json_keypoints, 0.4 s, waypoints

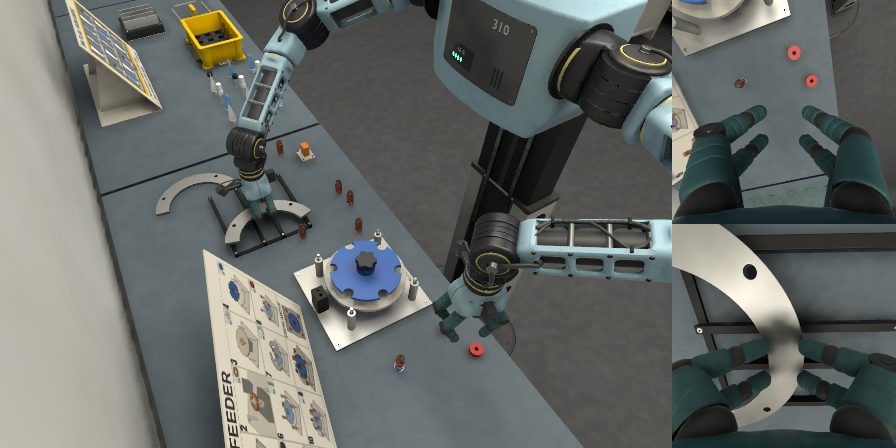R 502 -259 873, 0 0 -100, -4 -100 0, 25, tips 19 -21 108, 19 20 108, -19 20 108, -19 -21 108. L 339 307 1032, 0 0 -100, -94 34 0, 36, tips 18 26 131, 19 -26 131, -19 -26 131, -19 26 131. Base. Camera 714 544 1753, -31 -57 -76, -87 49 -2
{"right": {"points": [501.9, -258.5, 992.7, 503.4, -236.1, 872.7, 501.5, -281.4, 872.8], "thumb": [18.6, -21.2, 108.4], "index": [18.6, 20.3, 108.5], "middle": [-18.6, 20.5, 108.4], "ring": [-18.6, -20.7, 108.3]}, "left": {"points": [340.0, 307.2, 1151.6, 313.1, 316.6, 1031.7, 365.8, 297.6, 1031.5], "thumb": [18.3, 26.4, 131.1], "index": [18.6, -25.8, 130.8], "middle": [-18.6, -25.8, 130.8], "ring": [-18.6, 25.8, 130.7]}, "base": [0.0, 0.0, 0.000]}

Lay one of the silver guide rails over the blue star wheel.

{"right": {"points": [494.9, -248.2, 1071.4, 495.4, -232.9, 951.4, 494.1, -263.4, 951.4], "thumb": [18.6, -16.2, 105.4], "index": [18.6, 13.3, 105.0], "middle": [-18.6, 13.6, 105.0], "ring": [-18.6, -13.7, 104.3]}, "left": {"points": [340.0, 307.3, 1151.5, 313.2, 316.7, 1031.6, 365.6, 297.8, 1031.3], "index": [18.6, -25.5, 130.7], "middle": [-18.6, -26.2, 130.9], "ring": [-18.6, 25.6, 130.4]}, "base": [0.2, 0.0, 0.000]}
